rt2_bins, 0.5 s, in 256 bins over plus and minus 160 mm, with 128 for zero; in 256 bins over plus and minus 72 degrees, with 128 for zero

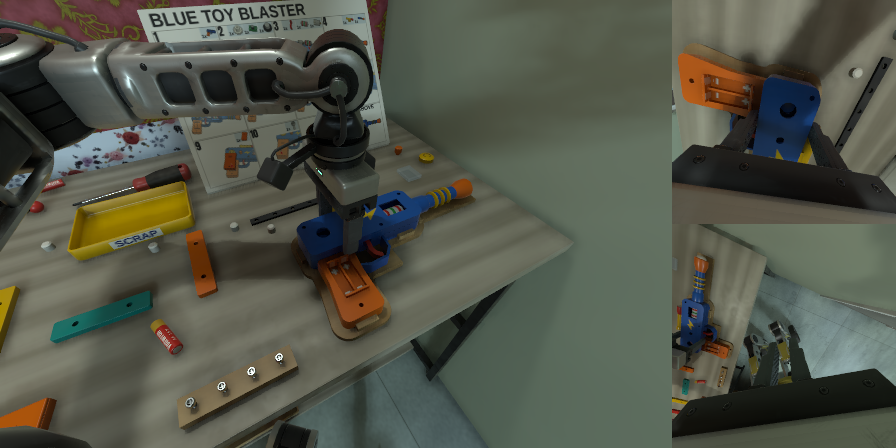R 322 -269 287, 0 0 -100, -26 -97 0, 15. L 396 74 41, 0 0 -100, 77 64 0, 69. Base. Head 12 45. Camera 120 17 331, 69 15 -71, 21 -98 0

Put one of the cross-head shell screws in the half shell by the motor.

0 128 128 128 128 128 128 219 120 131 155 128 128 128 95 128 128 128 128 128
